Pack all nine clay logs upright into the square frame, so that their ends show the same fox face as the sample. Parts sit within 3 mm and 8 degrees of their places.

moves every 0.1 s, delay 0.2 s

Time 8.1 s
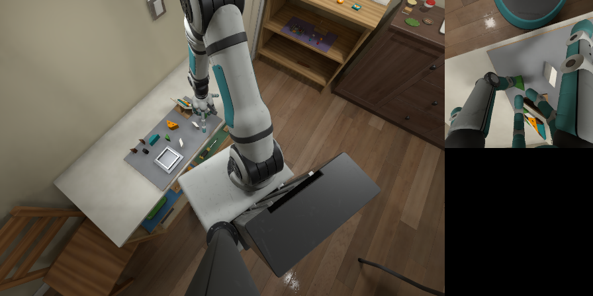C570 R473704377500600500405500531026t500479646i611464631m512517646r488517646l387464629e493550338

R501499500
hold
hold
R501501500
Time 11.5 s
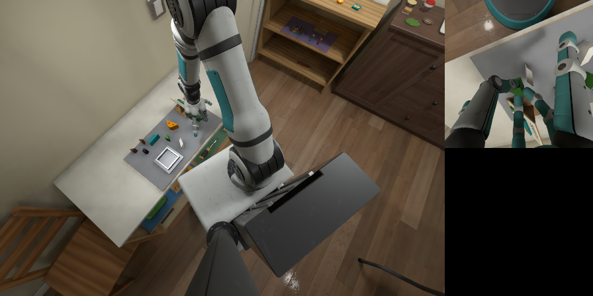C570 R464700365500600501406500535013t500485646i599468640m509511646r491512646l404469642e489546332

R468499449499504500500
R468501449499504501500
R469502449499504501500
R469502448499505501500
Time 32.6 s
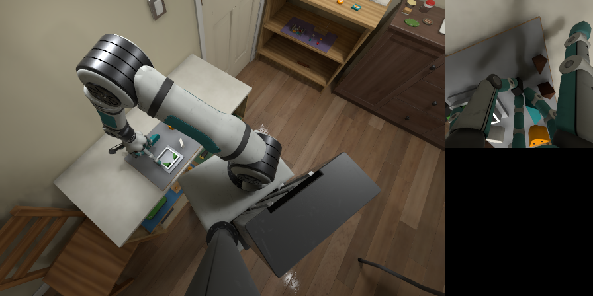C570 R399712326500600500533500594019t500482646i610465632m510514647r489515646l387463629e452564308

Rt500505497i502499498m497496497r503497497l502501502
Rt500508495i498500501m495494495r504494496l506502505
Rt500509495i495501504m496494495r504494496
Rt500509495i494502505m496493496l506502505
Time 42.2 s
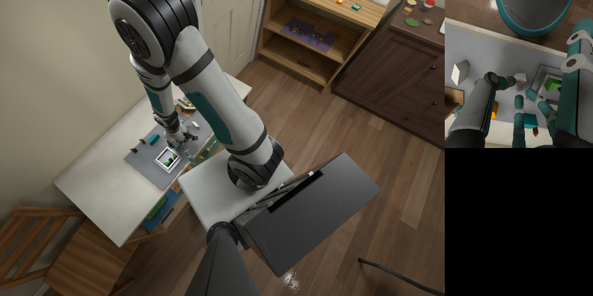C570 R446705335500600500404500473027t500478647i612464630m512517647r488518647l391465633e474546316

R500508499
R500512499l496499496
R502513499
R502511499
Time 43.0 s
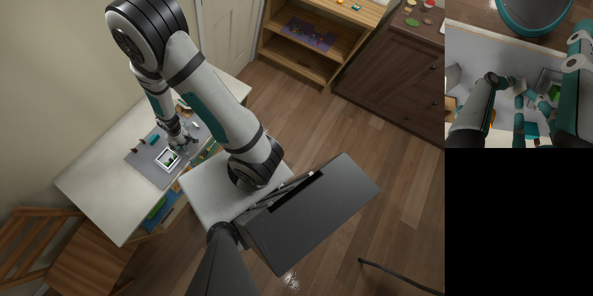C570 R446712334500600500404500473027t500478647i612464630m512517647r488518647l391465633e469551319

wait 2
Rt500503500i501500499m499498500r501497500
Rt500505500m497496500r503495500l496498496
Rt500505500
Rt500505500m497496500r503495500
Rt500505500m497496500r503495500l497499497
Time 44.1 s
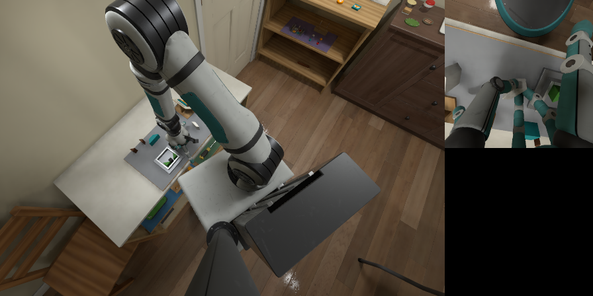C570 R446712334500600500404500473014t500485648i611464631m509512647r491512648l390464631e469551319

Rt500511494i496501503m496494495r505492495l503501503
Ri494502505l506502505
R501497499500501500500i495502504m497494496l506502505
R500493498500503500500i497501502r503492495l505502504
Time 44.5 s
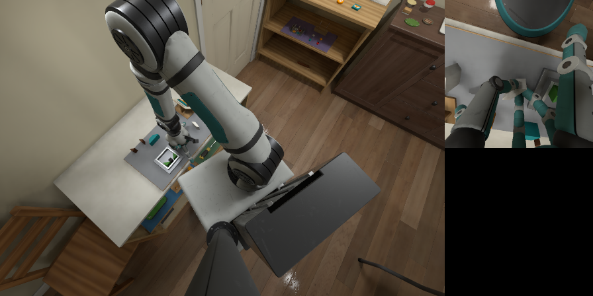C570 R446712334500600500404500473011t500486646i606466636m507511646r492512647l393465634e469551319

R497485496500509500500i498500501l505502503
R493472492500521500500
R489466488499531500500i502499499r503492496l503501502
R486472485499539500500l506502503
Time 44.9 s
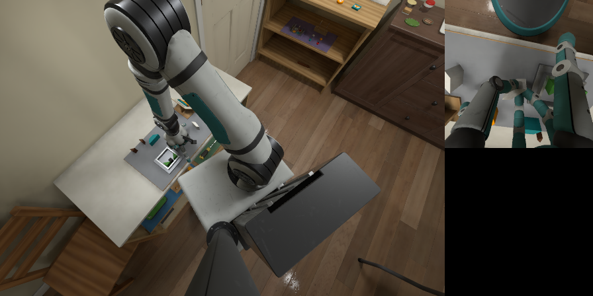C570 R445709334500600500402500480011t500486646i598468641m507511646r492511646l399467639e471549317

R484482483499543500500
R483491483499545499500
R483497483499545499500r502491496l505502503
R484499483499545499500
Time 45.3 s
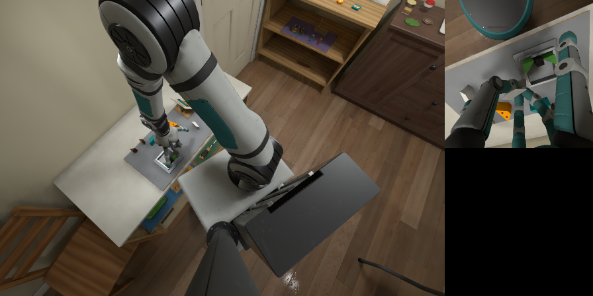C570 R438697326500600499410501543011t500486646i599467640m507511646r492512647l406470643e476542308

R484500483499546499500
R484500483499546499500
R483500483500546499500i499500500m499494497l501500500
R486501486500541499500
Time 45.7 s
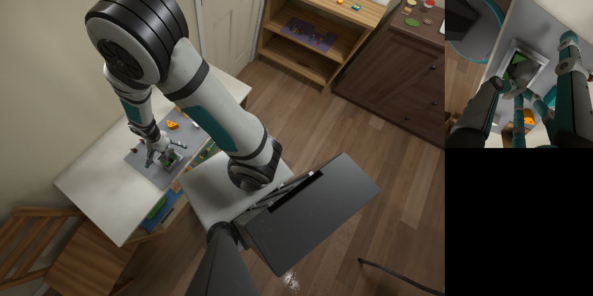C570 R430697319502600498459503591011t500486646i600467640m507511646r492511647l410471645e472543304

R489503489499532500500i498501501
R494503493499519500500i496502503r502491496
R498502497500509500500i495502503
R500501500
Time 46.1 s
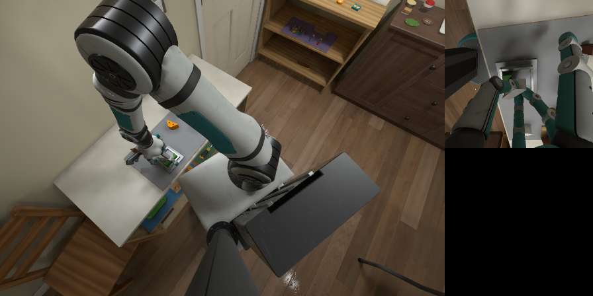C570 R424698313502600496513503599011t500486646i598468641m507511646r492511647l411471645e468545301

R501500500i499500500
Ri499500500
Ri498501501
hold
Ri497501501r501491496
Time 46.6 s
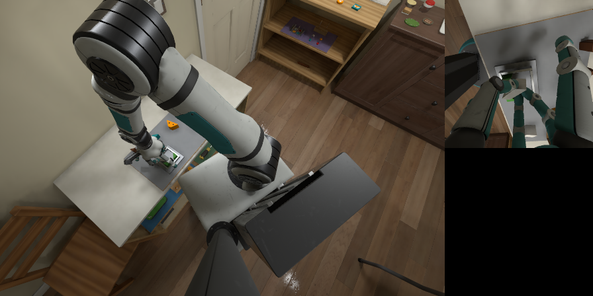C570 R424699313502600496518503598011t500486646i593470644m507511646r492511647l411471645e467546301

hold
hold
R501502500500500499500i499500501
R500505500501501497500
R500507499
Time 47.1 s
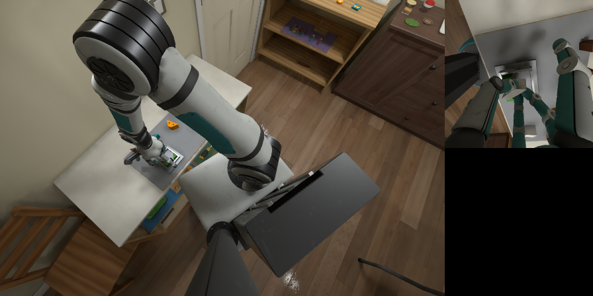C570 R424699313502600496518503598011t500486646i590471645m507511646r492511647l411471645e467546301

R500508499500500499500
R501509499
R502509500500499500500
R503508499500497500500m500494498
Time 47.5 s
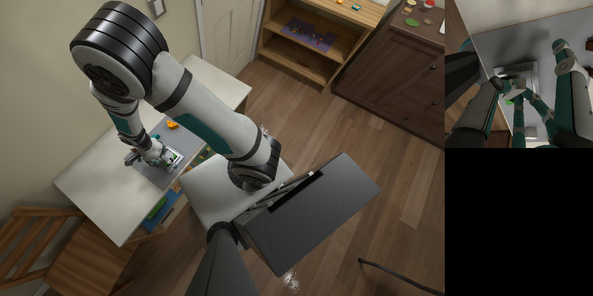C570 R423703313505600497518502598011t500486646i589471645m507511646r492511647l411471645e464548302

R503505498500496501500
R503504497500495501500
R503504496500493500500
R503504496500493500500
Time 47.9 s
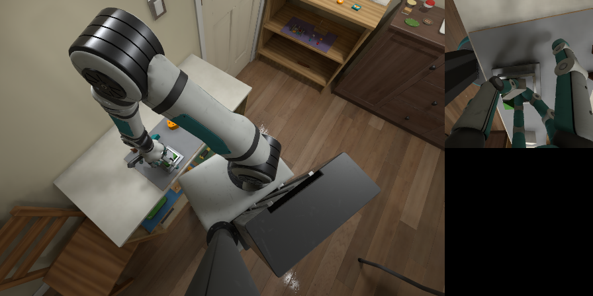C570 R424706312505600497514502599011t500486646i589471645m507511646r492511647l411471645e462551302

R503503496500493500500
R504503497500494500500
R503502498500495500500
R502502498500496500500
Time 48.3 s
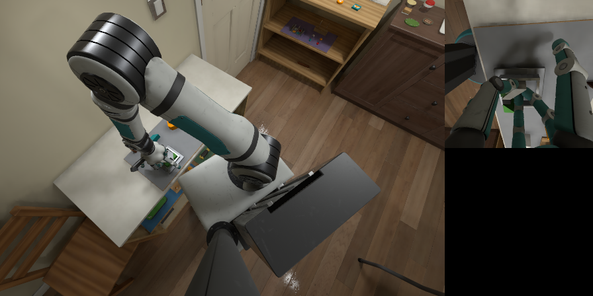C570 R425708311505600498504502600011t500486646i589471645m507511646r492511647l411471645e460552301

R501501499500497500500
R501501499
R501502499
R501502500
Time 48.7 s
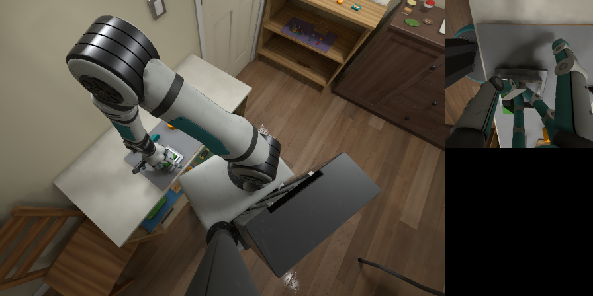C570 R425710310506600498498502600011t500486646i589471645m507511646r492511647l411471645e460553301

R501501500
hold
hold
R501499500
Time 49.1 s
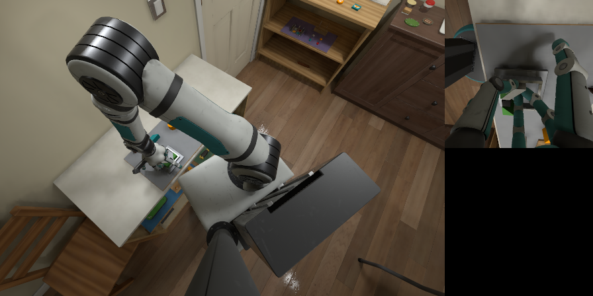C570 R425710310506600498498502600011t500486646i589471645m507510646r491511647l411471645e459553301

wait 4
Ri500500499m501495498r501490496
hold
hold
Rt500507496m501496498r501493497
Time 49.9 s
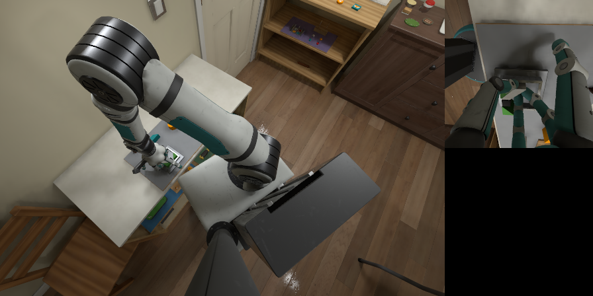C570 R425710310506600498498502600011t500486646i589471645m507510646r491511647l411471645e459553301

R501500499t500502499i500500501m500499500r500498499
R501501499t500499500m500501500r500501500
Rr499501500
Rt500499500i499500500m501501500
Rt500499500m502501500r499500500
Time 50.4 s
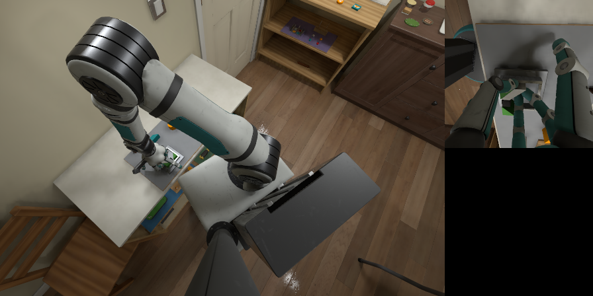C570 R425710310506600498498502600013t500484647i590471645m507512646r491512647l411471645e459553301

Rt500496500m503503500r497502500
Rt500495500i509497495m504504500r496505499l491497495
Rt500497500i513496492l487496492
Ri513496492r499503500l487496492
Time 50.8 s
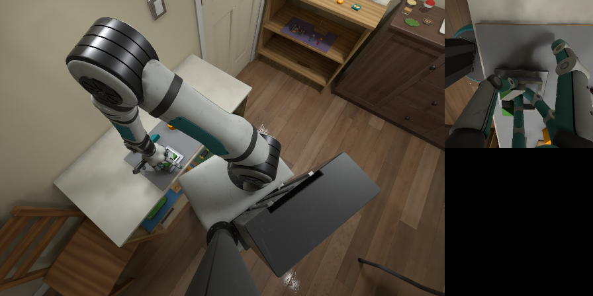C570 R425711310506600498498502600018t500482647i589471645m509513646r489513647l410471645e459553301

Ri513496491r500501500l488496491
Rl491497493
Ri507498494l493497494
Ri506498496m501501500
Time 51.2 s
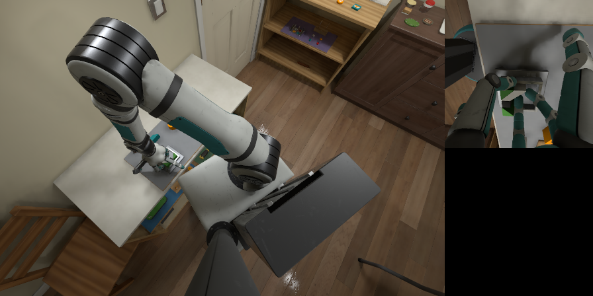C570 R425711310506600498498502600025t500480647i604466636m511516646r487517647l395466635e459553301

Rl497499498
Ri503499498
Ri501500499l498500499
Ri501500499l498500499
R501497500
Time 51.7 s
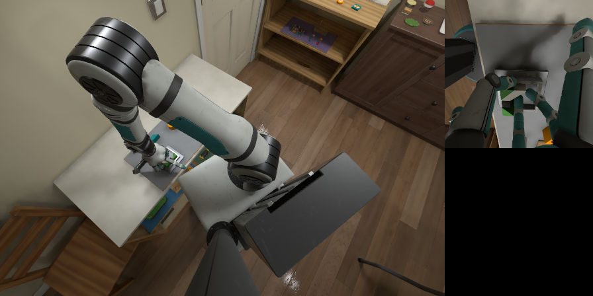C570 R425711310506600498498502600025t500480647i612463630m512517646r488517647l388464630e459553301

R501494500
R502489500
R501486500
R500488500500499501500l499499499
R498493502500495501500
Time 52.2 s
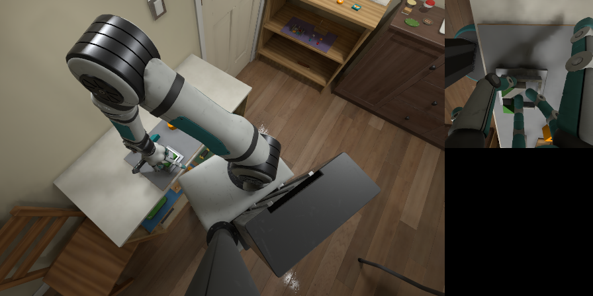C570 R425708310506600498498502600025t500480647i613463629m512517646r488517647l388464630e461552301

R491496510500487501500
R483498518499477501500
R475500525499466501500
R470500529499458502500
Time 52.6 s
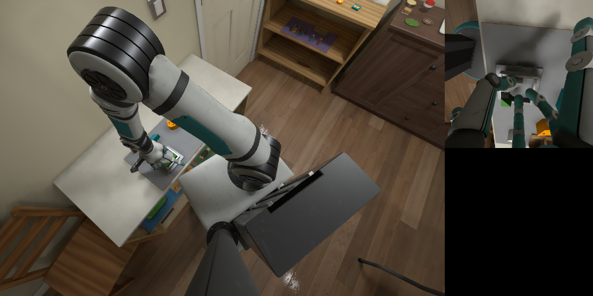C570 R423705312505600498488502599025t500480647i613463629m512517646r488517647l387463629e462550301

R467498532499455502500
R466497533500454503500
R466497533500454503500
R467499531500456502500
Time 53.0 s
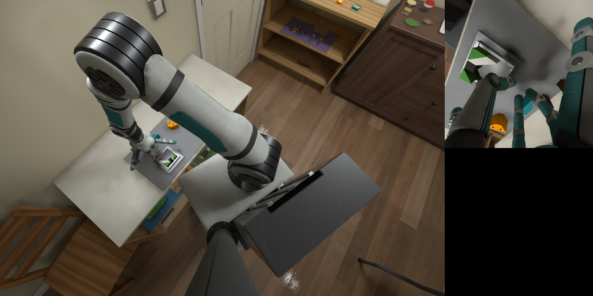C570 R410705324503600499434503575025t500480647i613464629m512517646r488517647l387463629e459555307

R474499525501465502500
R482499517501475502500
R491499509501486501500
hold
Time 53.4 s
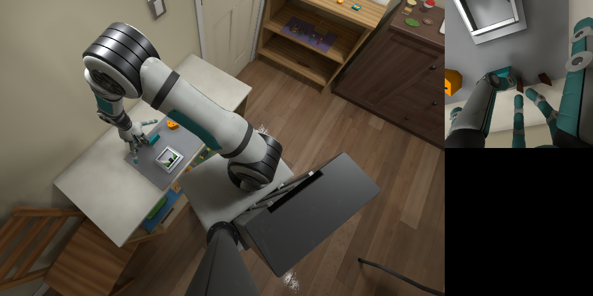C570 R397705336501600499404501526025t500480647i613464629m512517646r488517647l387463629e455563312

R500499500
hold
hold
R502501500
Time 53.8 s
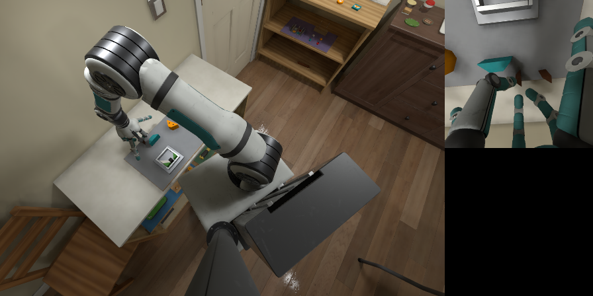C570 R393705340500600500400500509025t500480647i613464629m512517646r488517647l387463629e454564313

R502504500
R501508500
R501510500
R502512500
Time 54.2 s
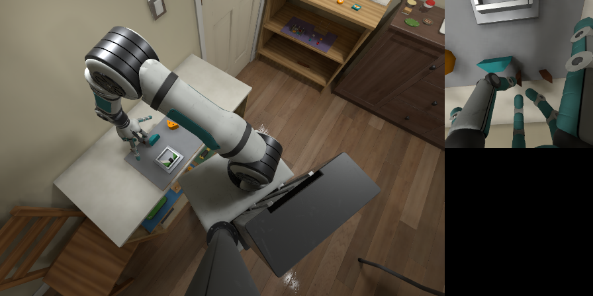C570 R393705340500600500400500509025t500480647i613464629m512517646r488517647l387463629e454565314

R502512500
R501508500
R502504500
hold
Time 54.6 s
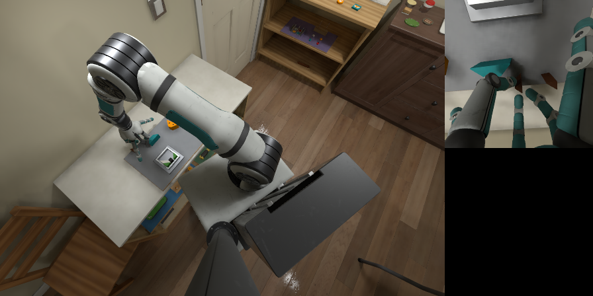C570 R393711340500600500400500509025t500480647i613464629m512517646r488517647l387463629e452569314

hold
hold
Rt500504500m498498500r502497500
Rt500505500m498497500r503496500
Rt500505500m498496500r503496500
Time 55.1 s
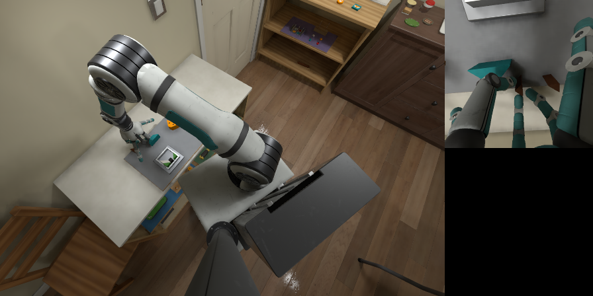C570 R393712340500600500400500509025t500480647i613464629m512517646r488517647l387463629e451569315

Rt500505500m498496500r503496500
Rt500505500m497496500r503496500
Rt500505500m497496500r503496500
Rt500501500m499500500r504495500
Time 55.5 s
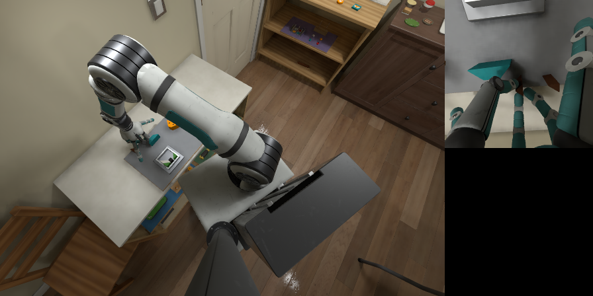C570 R393712340500600500400500509016t500485647i613464629m510514646r490513647l387463629e451569315

Rt500504497i499500501m498498498r502498498l501500500
Rt500507495i496501504m496495496r504496496l503501502
Ri494502505l506502505
Rt500506497i494502505l506502505
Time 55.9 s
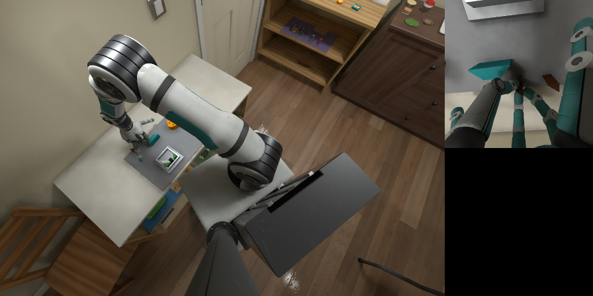C570 R393712340500600500400500509011t500488647i612464629m509512647r492510648l388463630e451569315

Ri494502505l506502505
Ri494502505l506502505
Ri494502505l506502504
Ri494502504l506502504
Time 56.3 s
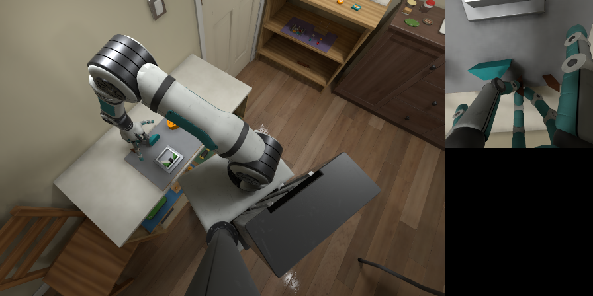C570 R393712340500600500400500509010t500488646i606466635m509512646r492510647l394465635e451569315

R502496499500501500500r504496497l506502504
R503491498500503500500t500506497m496495497l506502504
R506483495500511500500i496501502l507502504
R511472490500523500500t500507496i495502503m495494496l507502504
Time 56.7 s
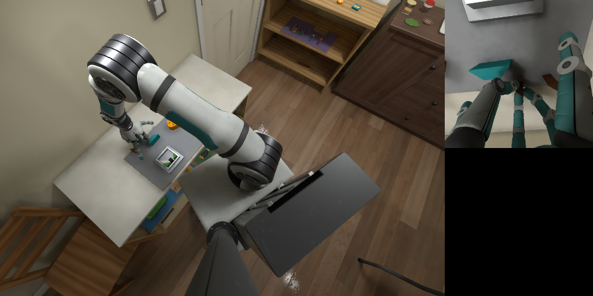C570 R393712340500600500400500510010t500488646i599468640m509512646r492510647l401468640e452569315

R516471486501534500500i495502503r505496496l506502503
R520480483501542500500t500508496i495502502m495493496r506495496
R520490482501545500500
R520496482501546500500i497501501
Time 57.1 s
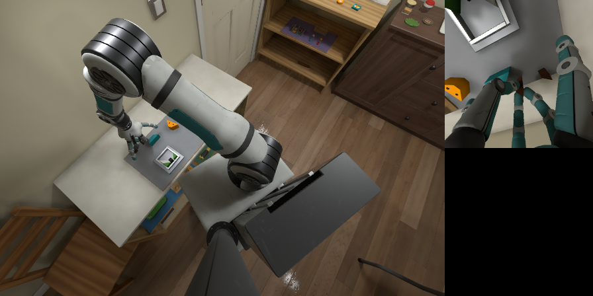C570 R398701335500600501413500549010t500489646i594470643m509512646r492510646l409470644e457560311

R520499481500546500500i498500501
R521499482500546500500
R522499482501545500500
R522499482501545500500
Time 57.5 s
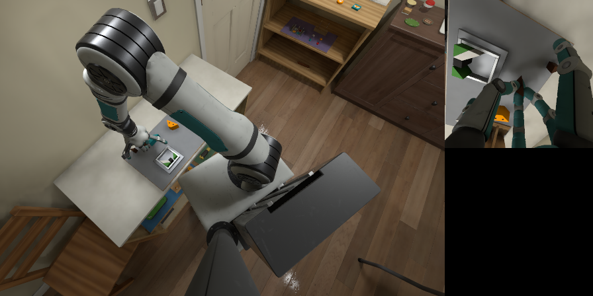C570 R407700327501600502465499594010t500489646i590471645m510512647r492510646l410471645e461554307

R521499482501546501500
R521499481502545501500m494493495
R521498480502544501500
R518498484501535500500
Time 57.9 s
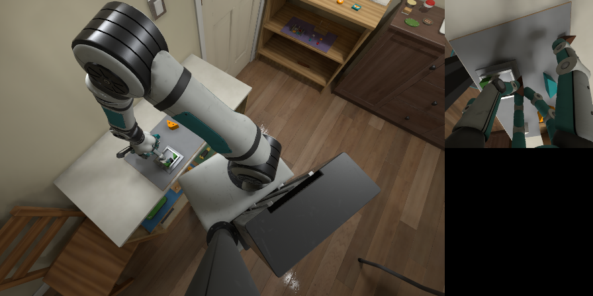C570 R415700321502600502525497597010t500489646i589471645m510512647r493510646l410471645e464549303

R512499490500524500500
R506499496500513500500
R502499499500505500500
R501499499
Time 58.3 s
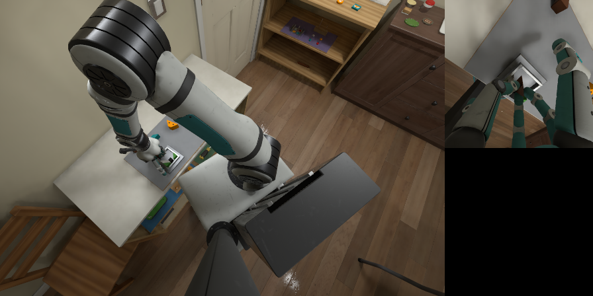C570 R422700314503600503570496571009t500489646i589471645m509512646r493510646l410471645e466547300

Rm493493495r506496497
hold
hold
R501501500500501502500
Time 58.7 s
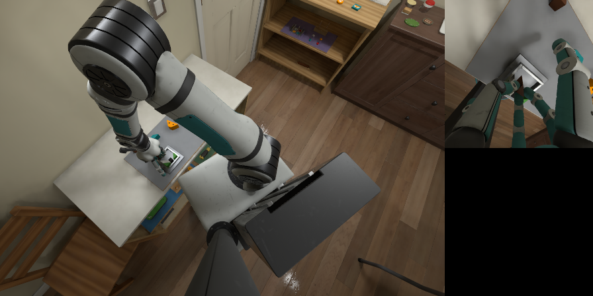C570 R422700314503600503573496568009t500489646i589471645m509512646r492510646l410471645e466546299

R500504500
R501508500499501502500
R501512500
R501512500
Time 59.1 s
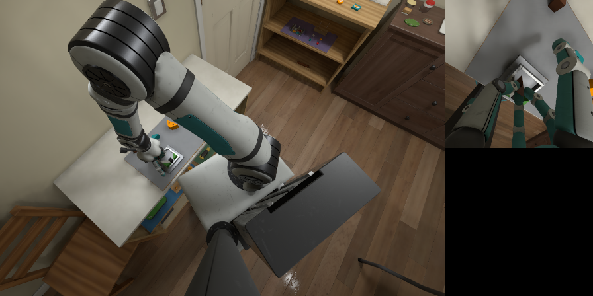C570 R422701314501600503574497567009t500489646i589471645m509512646r493510647l410471645e465547300

R500510499
R500508499
R500506500
R500505500
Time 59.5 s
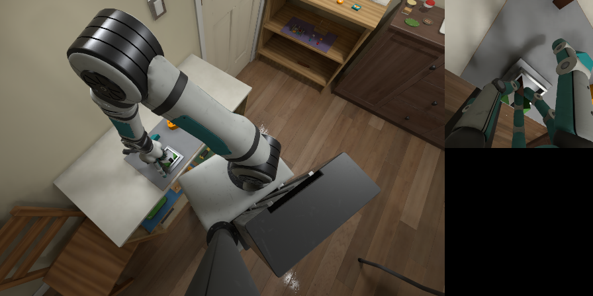C570 R422706313501600502575498567009t500489646i589471645m509512646r493510647l410471645e462550301

R499504499
R499503498
R500502499
R500502500
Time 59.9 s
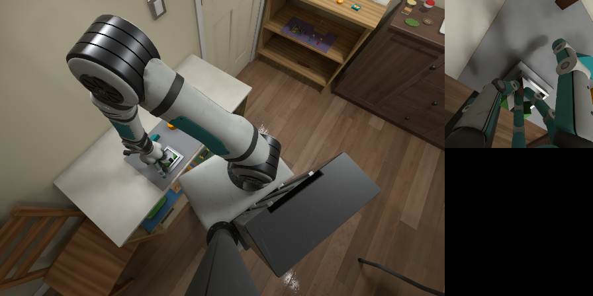C570 R421709313501600502575498567009t500489646i589471645m509512646r492510647l410471645e460552301

R500502500
R501501499t501506496m493493494r507497496
R501500499
hold
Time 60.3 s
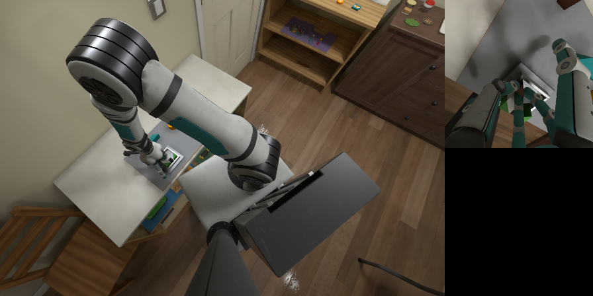C570 R420710313501600502575498567009t500489646i589471645m509512646r493510647l410471645e459554301

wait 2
R501500499t500503499m496496498r503498499
Rt500500501m500499500r500499500
Rt500499500m500501500r500501500
Rr500501499
Rt500499499m500501499
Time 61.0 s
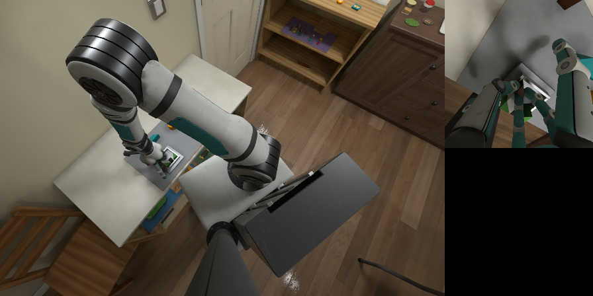C570 R420710313501600502575498567011t500489647i589471645m510513647r492511647l410471645e459554301

Rt500498500r499501500
Rt500496500m502503499r498503500
Rr498504500
hold
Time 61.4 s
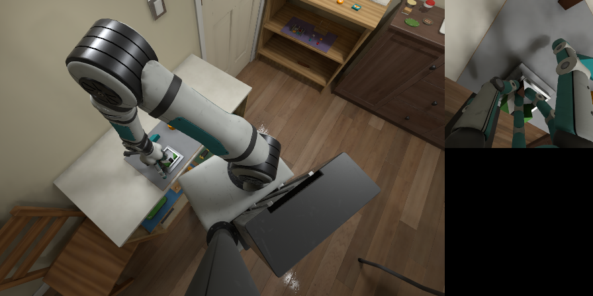C570 R420711313501600502575498567014t500487646i589471645m511514646r491512646l410471645e459554301

Rt500498500i506498497m500500501l495498497
Rt500497501i513496493l487496493
Ri513496492m499499501r499500501l487496492
Ri513496491l487496491
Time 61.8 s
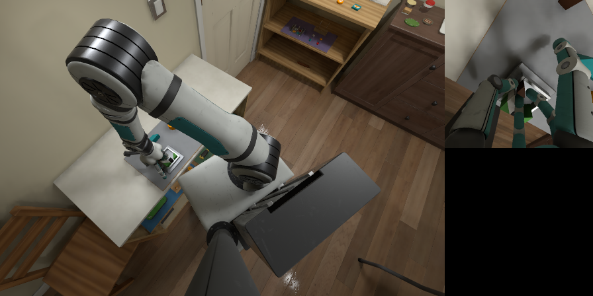C570 R420711313501600502575498567021t500484646i592470644m513516646r490515646l408470644e459554301

Ri512496491m499499500l488496491
hold
Ri505498495
Rl498500498
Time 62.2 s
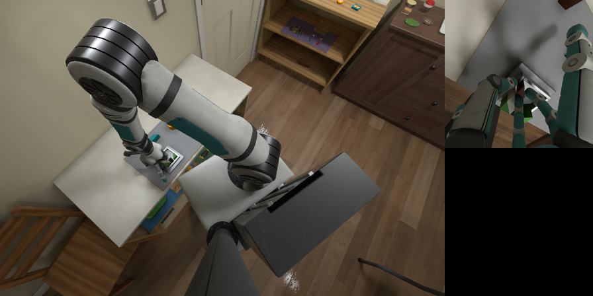C570 R420711313501600502575498567022t500482647i609464633m512515646r489515647l391464633e459554301

R501498500i501500499
R501495500
R502489500
R502483501
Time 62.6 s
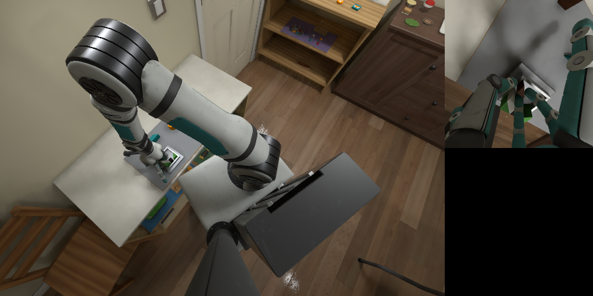C570 R420710313500600502575498567021t500482647i611463630m512515646r489515647l388464630e459554301

R504482504500499500500i501500500
R509487510500498500500
R516493520500496500500
R525497530500493500500
